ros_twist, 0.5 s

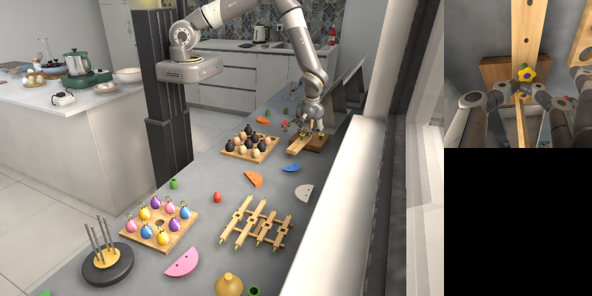R 589 154 889, -7 28 -96, -98 14 11, 0, tips 0 -10 174, 30 94 176, 0 10 175, -30 103 174. Base. Camera 840 -1044 1451, -45 76 -48, 87 49 -3

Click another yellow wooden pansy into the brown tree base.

twist: {linear: {x: 0.001, y: 0.006, z: -0.005}, angular: {x: 0.00, y: 0.00, z: 0.00}}
gripper: {position: 0.000}
thumb: {thumb_x: 0.000, thumb_y: -0.003, thumb_z: 0.005}
index: {index_x: 0.000, index_y: 0.060, index_z: -0.038}
middle: {middle_x: 0.000, middle_y: 0.000, middle_z: 0.007}
ring: {ring_x: 0.000, ring_y: 0.033, ring_z: -0.026}
cmd_vel: {linear: {x: 0.000, y: 0.000}, angular: {z: 0.000}}
